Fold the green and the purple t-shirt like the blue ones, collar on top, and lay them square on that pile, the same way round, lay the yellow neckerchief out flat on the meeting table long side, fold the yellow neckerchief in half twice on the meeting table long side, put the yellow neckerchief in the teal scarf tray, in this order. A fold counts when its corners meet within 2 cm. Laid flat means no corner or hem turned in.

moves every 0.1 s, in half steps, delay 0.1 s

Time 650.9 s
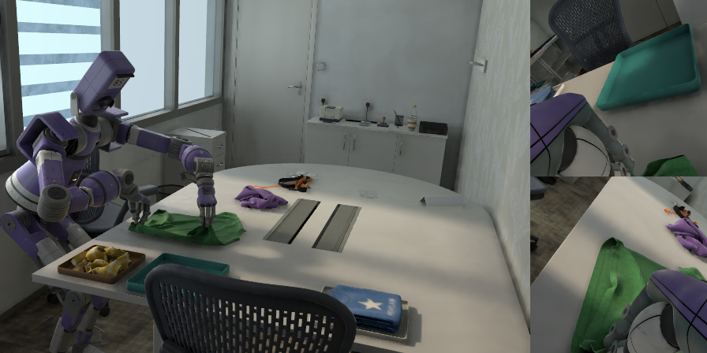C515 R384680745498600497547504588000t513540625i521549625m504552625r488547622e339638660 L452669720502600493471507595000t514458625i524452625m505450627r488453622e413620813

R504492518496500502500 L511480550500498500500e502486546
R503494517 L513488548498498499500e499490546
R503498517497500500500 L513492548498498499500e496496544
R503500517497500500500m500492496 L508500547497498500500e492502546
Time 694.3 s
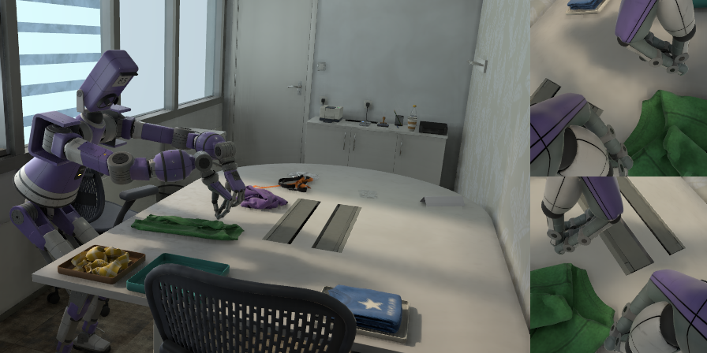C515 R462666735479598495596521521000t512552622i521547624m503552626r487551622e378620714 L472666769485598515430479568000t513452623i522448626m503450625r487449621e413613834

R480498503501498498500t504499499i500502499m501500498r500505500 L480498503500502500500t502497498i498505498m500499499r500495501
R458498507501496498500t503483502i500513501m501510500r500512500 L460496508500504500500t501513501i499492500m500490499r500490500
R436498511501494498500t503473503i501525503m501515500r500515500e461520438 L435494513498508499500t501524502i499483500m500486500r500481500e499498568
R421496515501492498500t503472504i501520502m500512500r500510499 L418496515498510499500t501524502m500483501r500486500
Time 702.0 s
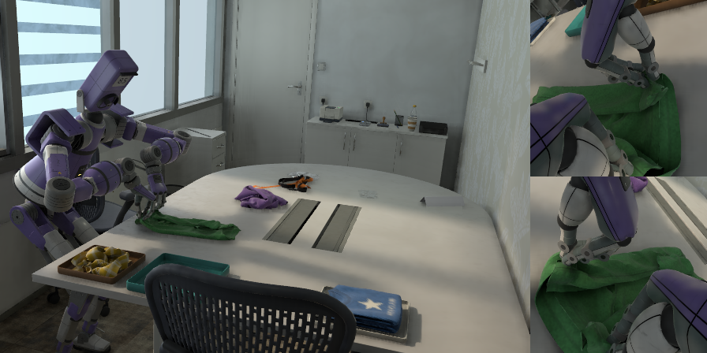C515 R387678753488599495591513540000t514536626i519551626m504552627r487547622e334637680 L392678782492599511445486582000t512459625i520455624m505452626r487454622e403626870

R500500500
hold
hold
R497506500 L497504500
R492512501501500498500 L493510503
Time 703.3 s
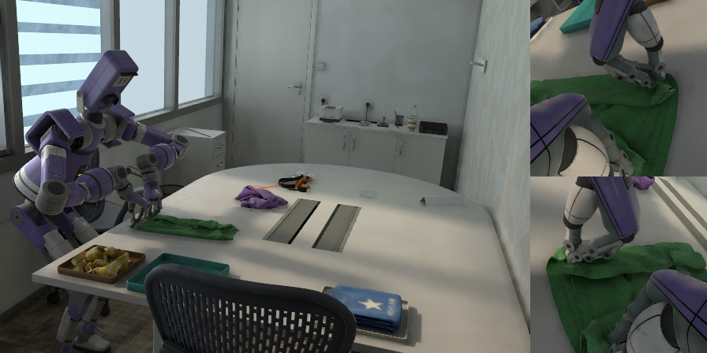C515 R380686754490599496591511540000t514536626i519551626m504552627r487547622e328640679 L387686784494599509445489583000t512459625i520455624m505452626r487454622e400631872

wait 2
R500502500t503524491i501487495m500493496r500501500 Lt505480492i499507497m500505497r500498500
Rt502511495i502500499m500503498r500509500 Lt504494496i501493502m499495499r500491500
Rt501494498i501514500m500512498r499519500 Lt503511499i501481502m499483500r499482501
Rt500486499i499518499m501517499r499523501 Lt503519500i501477501m500480500r500479501
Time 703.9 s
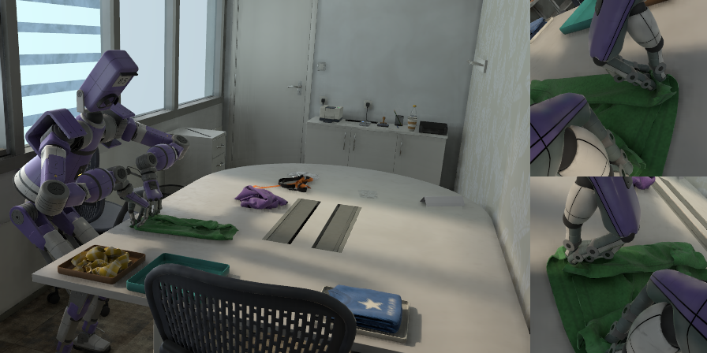C515 R380686754490599496591511540001t515537625i522552626m503553626r487550622e328640679 L387686784494599509445489583000t512459624i520453624m504450625r487450622e400632872

Rt500482500i499518499m500516500r501513500 Lt501518501i500482500m500484500r501488499
Rt500490500i500509499m500508500r501507499 Li500490499r501492499
Rt500497500i500502500 Lm500497500
hold
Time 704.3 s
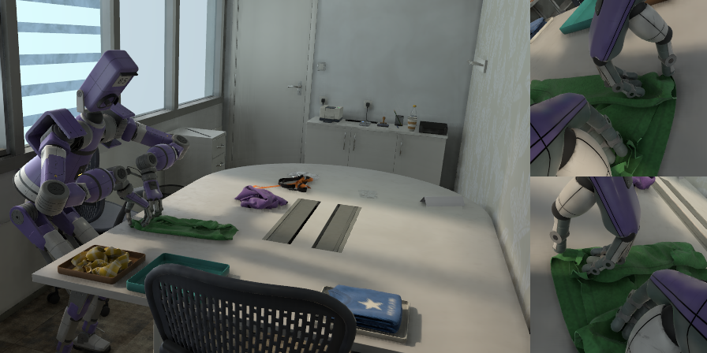C515 R380686754490599496591511540035t515522624i521572625m504571625r488570622e328640679 L387686784494599509445489583031t515477624i521430626m504430625r488431621e400632872

hold
hold
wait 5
R505478496499500502500 L507480500503500502500
R510458493497500505500 L514460500507500505500e519466491
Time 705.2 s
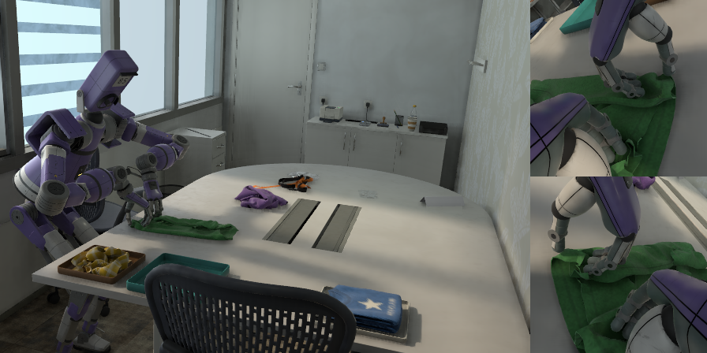C515 R380686754490599496591511540034t515522624i521571625m504571625r487572621e328640679 L387686784494599509445489583033t515478624i521429625m504429625r488428622e400632872

R516454492496500509500 L517452500507500505500e520458489
R516458492496500509500 L516458502507500505500
R511474495 L510472503505500503500
hold
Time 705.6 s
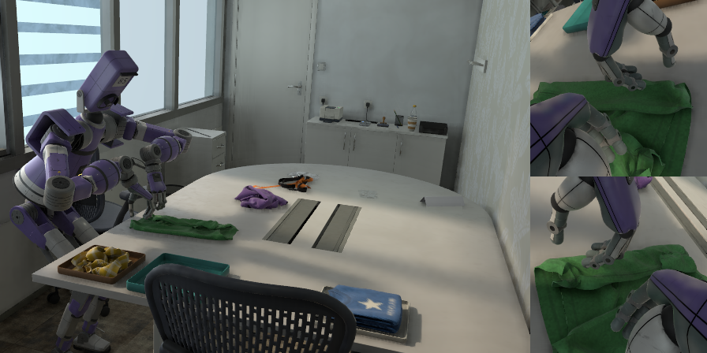C515 R383677752485599493590516540034t515522624i521571625m504571625r487572621e334636679 L390677784491599514445484582034t515478624i521429625m504429625r488428622e404624871

R500498500
hold
B499500500
B491497500
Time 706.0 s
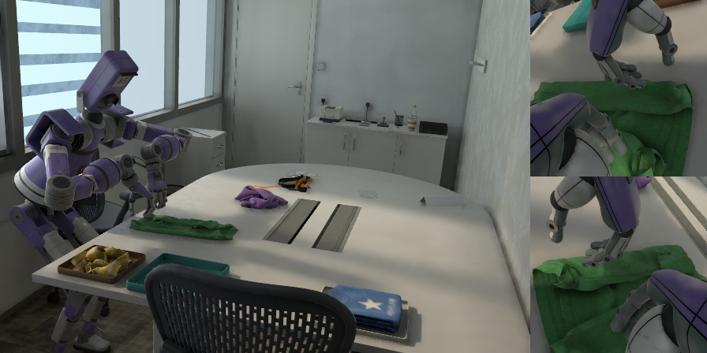C515 R384675752484599493590517540034t515522624i521571625m504571625r487572621e335635679 L391676784490598515445482582034t515478624i521429625m504429625r488428622e404623870

B479494501
B471491501
B473492501
B485496501
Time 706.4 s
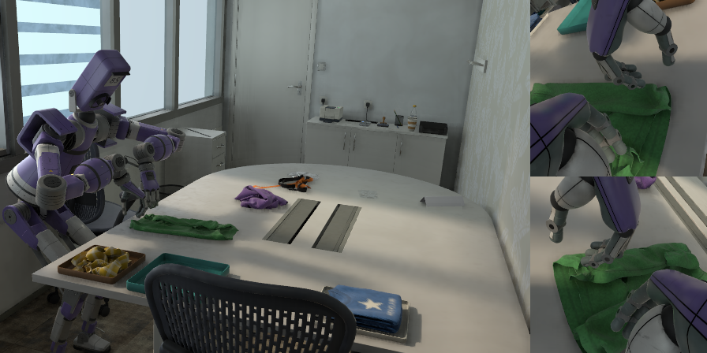C515 R374675752485599493590517540034t515522624i521571625m504571625r487572621e327635679 L381676784490598515445482582034t515478624i521429625m504429625r488428622e396623871

hold
hold
hold
hold
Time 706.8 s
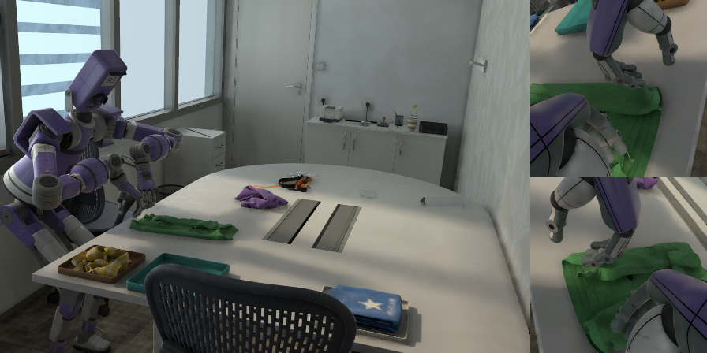C515 R372676753484599493590517540034t515522624i521571625m504571625r487572621e323635679 L379676785490598515445482582034t515478624i521429625m504429625r488428622e392623871

hold
hold
R503502500502494497500t500502500i500499500m500499500r500499500 L503502502497504498500t500499500i500501500m500501500r500501500
R503504500505488493500t500505499i500498500 L505504503492510497500t500495499
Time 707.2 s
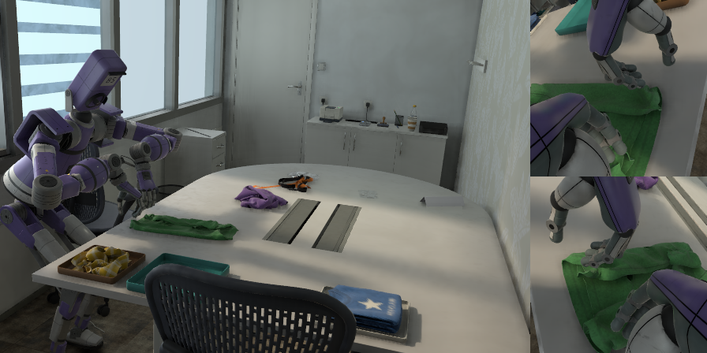C515 R372676753485599493590517541034t515522624i521571625m504571625r487572621e324635679 L379676785490599514445483582033t515478624i521429625m504429625r488428622e392623871

R504506498507484490500t500501500i500499500r500499500 L507506505489516495500t500499500
R507510497508480489500 L510508507486518495500t500496500i500501500
R507510497509478487500 L511510508485520494500t500501500i500500501
R507508500511478488500 L513510509485520494500t500501500
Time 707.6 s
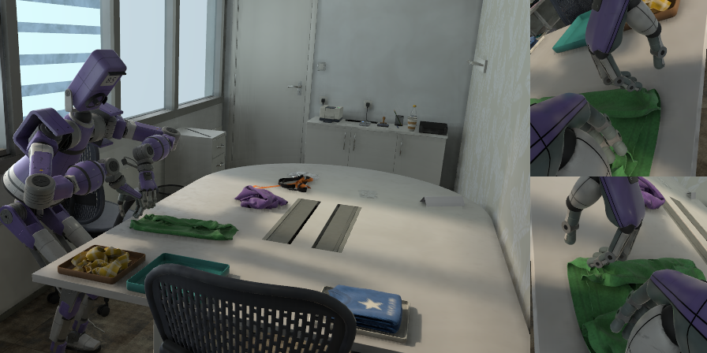C515 R374677752493600497584507553031t515524624i521570625m504570625r488571621e318635677 L381677786495600506455492589029t515474624i521430625m504430625r488429622e388623878

R508508499511476488500 L513510509485518494500
R508510499509476487500 L513510509485518494500
R506512499509478487500 L510510510485520494500
R506510499511478488500 L510508510485520494500
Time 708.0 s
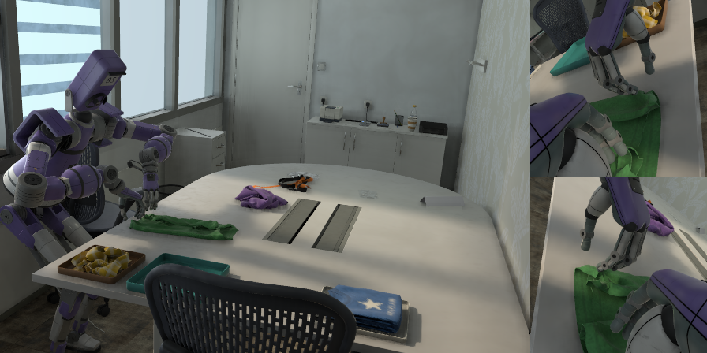C515 R376679753503600504574496568031t515524624i521570625m504570625r488571621e312633675 L384679787500600495469505595031t515476624i521430626m504430625r488429622e382623886

R504508498510482490500 L509508509487516494500
R503504500506486492500 L507506505491510496500
R503502500
L502500501500502500500
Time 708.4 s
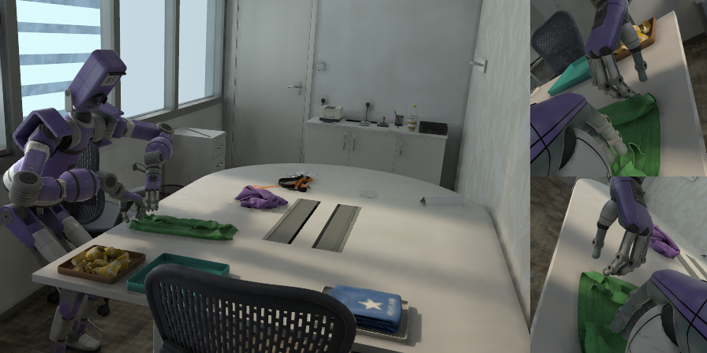C515 R377680753509599510564487575031t515524624i521570625m504570625r488571621e309632674 L386681788503599487479513597031t515476624i521430626m504430625r488429622e378622892

hold
hold
R500506500 L500506500
R503512500 L498512499
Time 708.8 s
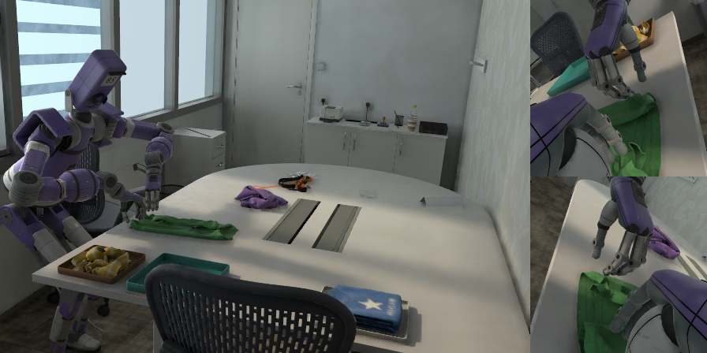C515 R377681753509599510564487576031t515524624i521570625m504570625r488571621e309632674 L386681788503599487480513597031t515476624i521430626m504430625r488429622e378621892

R503518500503500500500 L500520497497500500500
R504522501 L501522498
R506524499501500498500 L500524500
R506524499 L501524498498500499500
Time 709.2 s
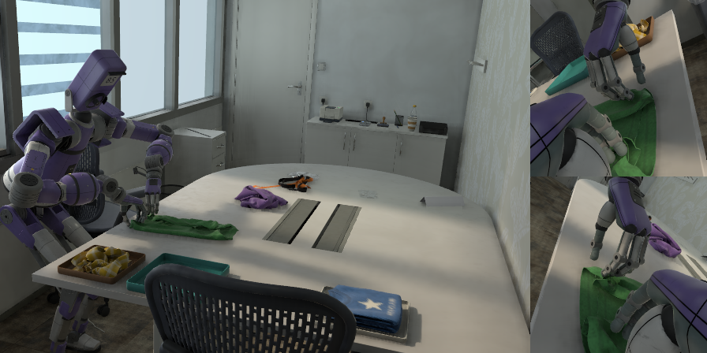C515 R378685753509599511564485576031t515524624i521570625m504570625r488571621e308633674 L386685788503599486480515597031t515476624i521430626m504430625r488429622e378623891

R503518500 L500520497
R502512501 L500514497
R502506501 L500508500
Li500500499
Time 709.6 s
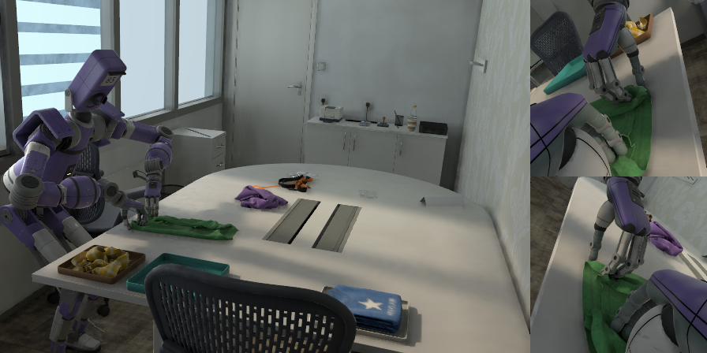C515 R378688753510599511564485576032t515523624i521570625m504570625r488571621e309635675 L386688787503599485480516597031t514476624i521430626m504430625r488429622e378626891

R501506498 Lt501501501
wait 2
Rt500502500i500498500m500498500r500498500 Lt501499500i500501500m500502500r500503500
Rt500504500i500496500m500496500r500496500 Lt500496500i500503500m500504500r500505500
Ri500496500m500496500r500496500 Li500503500m500504500r500505500
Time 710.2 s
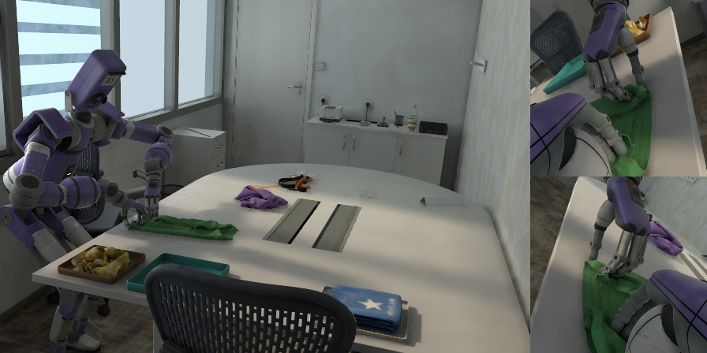C515 R378688753510599511564485576030t515524624i521569625m504569625r488570621e309635675 L386688788503599485480515597029t515475624i521431625m504431625r488431622e378626891

Rt500504500i500495500m500495500r500496500 Li500503500m500504500r500505500
Rt500504500i500495500m500495500r500496500 Lt500496500i500503500m500504500r500505500
Ri500495500m500495500r500496500 Li500504500m500504500r500505500
Rt500504500i500495500m500495500r500496500 Lt500496500m500505500r500505500
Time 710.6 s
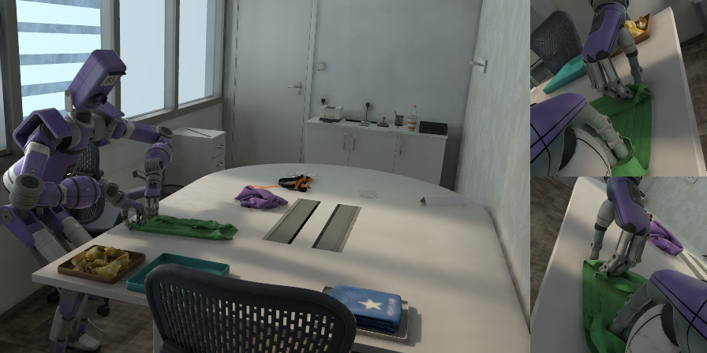C515 R378688753510599511564485576019t516528624i521562625m504563625r488564621e309635675 L386688788503599485480515597021t515471624i521435625m504436625r488438622e378626891

Rt499504500i500495500m500495500r500496500 Lt500496500i500504500m500505500r500505500
Rt499504500i500495500m500495500r500496500 Li500504500m500505500r500505500
Rt500504500i500494500m500495500r500495500 Lt500496500i500504500m500505500r500505500
Rt500504500i500494500m500494500r500495500 Lt500496500i500504500m500505500r500505500
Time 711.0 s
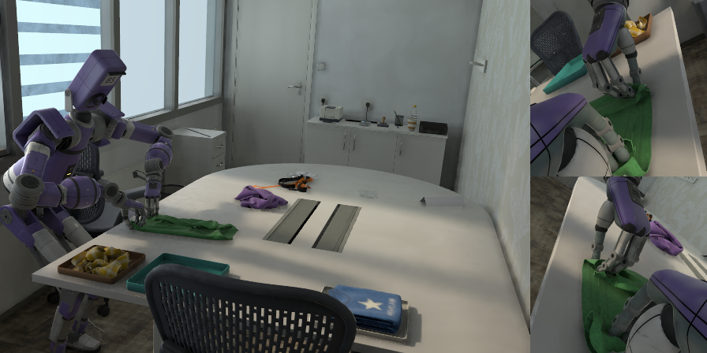C515 R378688753510599511564485576010t515532624i521557626m504558626r488559621e309635675 L386688787503599485480515597012t515467624i521439625m504442625r488444622e378626891

Rt500505500i500493499m500494499r500495500 Lt500496500i500505500m500506500r500505500
Rt500505500i500492498m500493499r500495500 Lt500496500i500505500m500506499r500505500
Rt500506500i500492498m500493499r500495500 Lt500496500i500506500m500506499r500505500
Rt500504499i500497499m500495499r500495500 Lt500496500i500506499m500501499
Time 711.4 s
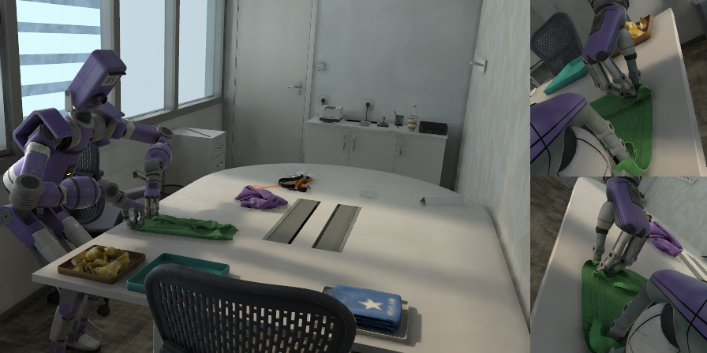C515 R379688753510599512563485576004t515534625i521553626m504553627r487553622e309635675 L386688787503599484480516597003t515463624i521443626m504447626r488450622e378626891

Rt501512496i499492497m501495497r500495500 Lt500495500i500507499
Rt502522492i498487495m501492496 Lt501494500i500507499
Rt503529489i498484493m501490495 Lt501493500i499503499
R500500497 L502502501t501492499
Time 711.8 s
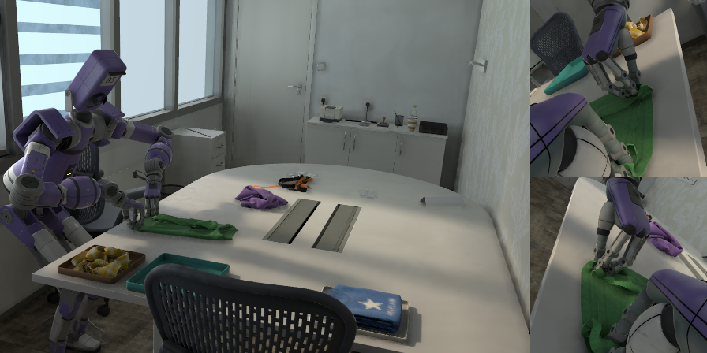C515 R379688753510599512563485576002t515534625i521550625m504552626r487548622e309635675 L386688787503599484480516597000t514461625i522446627m503445626r488453622e377626891

R501494498498502503500 L504494501506498502500t501492497i499508497m501503499
R507484497494502505500 L508484499510498503500t502483493i499513495m501507497e517484490
R510472497490502507500 L510474497512498504500t503474489i498517493m501509496e522478486
R511468498489502509500 L510468497512496504500t504471488i498516493e520478485
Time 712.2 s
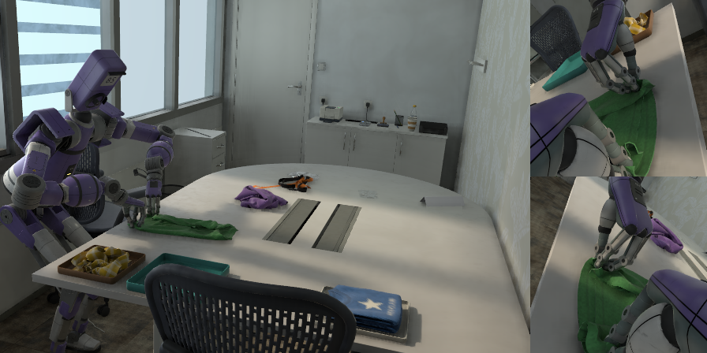C515 R379685752507599508565489576001t515534625i521548625m504551626r487548622e310635675 L387686787502599489479511597000t514462626i521449626m504447625r488453622e379624889

R510468500491504509500 L512466496513496502500
R507470500493504507500 L512470496512498501500
R507476500493502507500 L508476496509498501500
R504484501494500505500 L504484498506498502500m500507497
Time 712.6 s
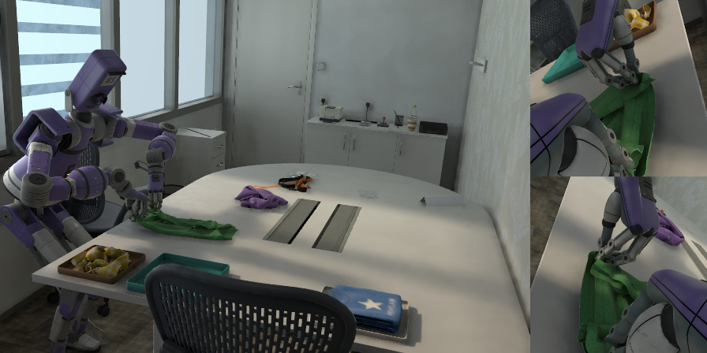C515 R381679752501600502567498574001t515534625i521548625m504551626r487548622e316633676 L389679787501600498476502597000t513461625i523451625m504448625r488453622e384620886

L503494500
hold
hold
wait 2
R506488499 L507488497500500503500
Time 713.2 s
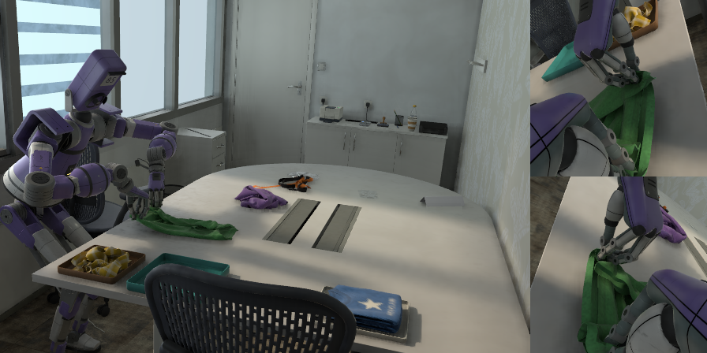C515 R381677752500600499567501574001t515534625i521548625m504551626r487548622e319632676 L390678787500600500476500597000t512460625i523452625m503448625r488453622e385619885

R513474499500500503500 L513474495500498503500
R518462498502500504500e523480502 L522462493502496504500
R525452496503500507500t503530489 L528454495503494507500
R529452494503500507500 L532450496503494507500
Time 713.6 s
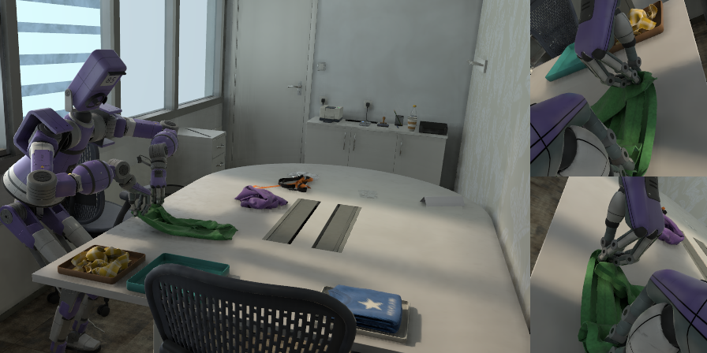C515 R384672752498600500567501575001t515534625i521548625m504551626r487548622e321630676 L393673786498600501474499597000t512460625i523452625m503448625r488453622e386616884

R530454496501500506500 L535452495501494506500
R531456495501502506500 L533454494501494506500
R536454494501502506500 L536454494504494505500
R539456491501502506500 L539458491504496505500e514474483
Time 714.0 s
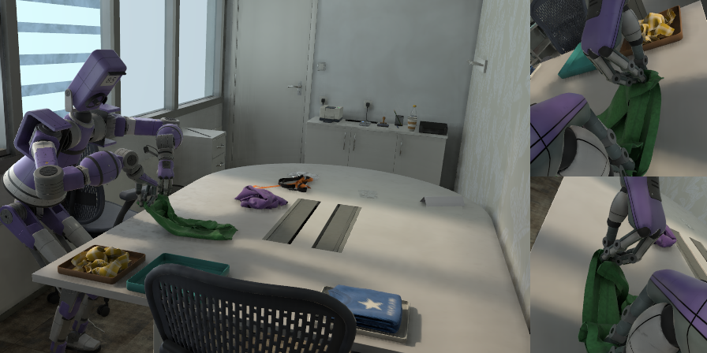C515 R390662751493600502567503574001t515534626i521548625m504551626r487548622e328626678 L400662785493600502470496595000t512460625i523452625m503448625r488453622e388611882

R540458492501504506500 L541460490501498506500e514476480
R541460490501504506500 L543460491501498506500e513480478
R542462488502502504500 L543460491501496506500
R537468489500502503500 L537468492
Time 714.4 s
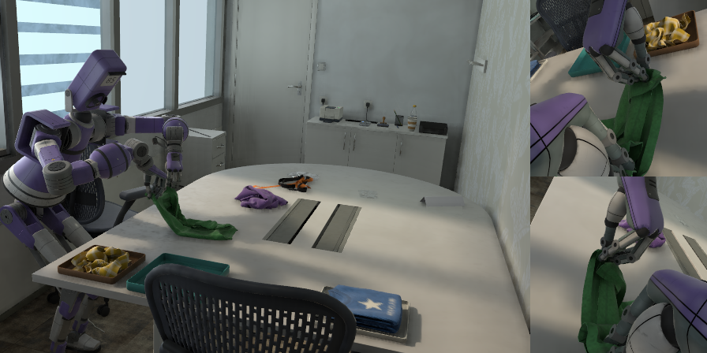C515 R398654749489599503568505573001t515534626i521548625m504551626r487548622e336622681 L407654783489599503468494595000t512460625i523452625m503448625r488453622e391606877

R526478494500502503500 L526478494502498501500
R516488499 L514488498502500501500
hold
hold
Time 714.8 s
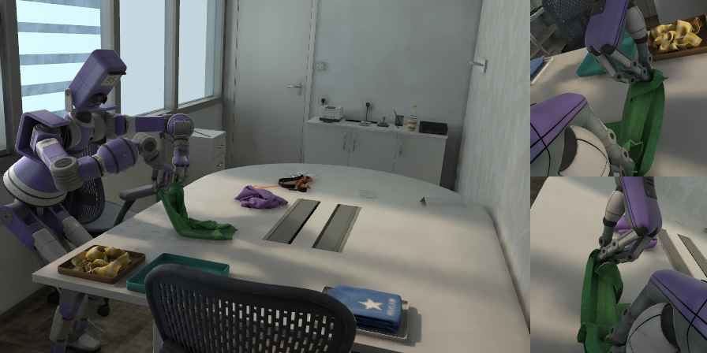C515 R405647747487599504569506572001t514534626i521548625m504551626r487548622e340620683 L415647782486599504467492594000t512460625i523452625m503448625r488453622e393604874

hold
hold
B502500500
B513501500
B528502500
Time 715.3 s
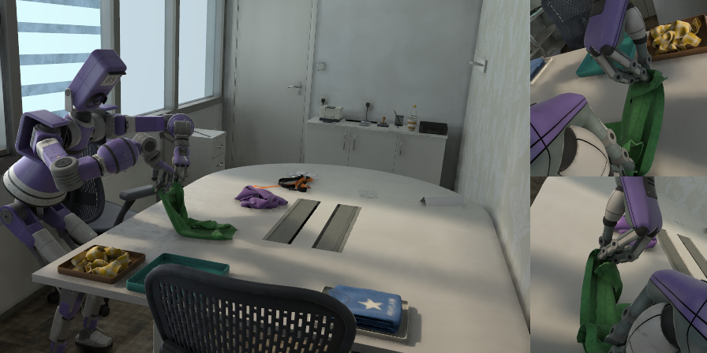C515 R405647747487599504569506572001t514534626i521548625m504551626r487548622e340620683 L415647782487599504467492594000t512460625i523452625m503448625r488453622e393604874

L508504499 B539503500
B541503500
B535503500
B519501500
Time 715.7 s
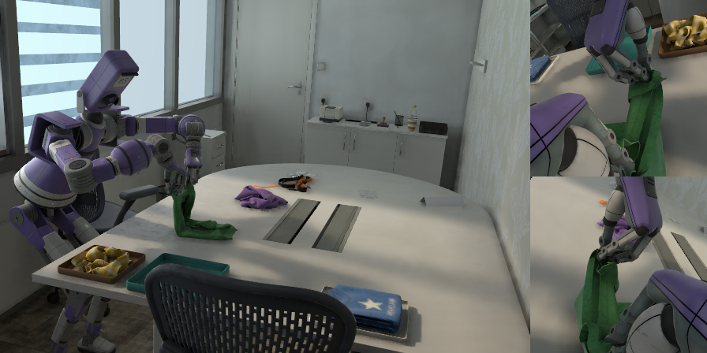C515 R420648744487599504569506572001t514534626i521548625m504551626r487548622e355620680 L430648778487599504467492594000t512460625i523452625m503448625r488453622e408604871

hold
hold
hold
hold
